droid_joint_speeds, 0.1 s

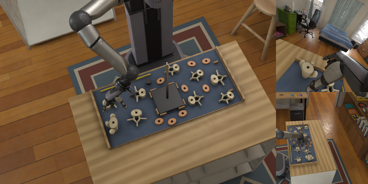R joints 123 58 29 108 57 78 -13, 488 -375 931, 41 -9 -91, -22 -98 0, 61, tips 13 -11 103, 13 89 104, 5 37 62, -9 34 55. Torso joints 809. Base. Camera 1181 -386 2475, -43 8 -90, 33 94 -7

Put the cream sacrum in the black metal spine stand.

[-0.25, -0.13, 0.05, -0.25, 0.09, -0.08, 0.17, 0.24, 0.000, 0.000, 0.000, 0.000, 0.000, 0.000, 0.000, 0.000, 0.000, 0.000, 0.000, 0.000, 0.000, 0.000, 0.000, 0.00]
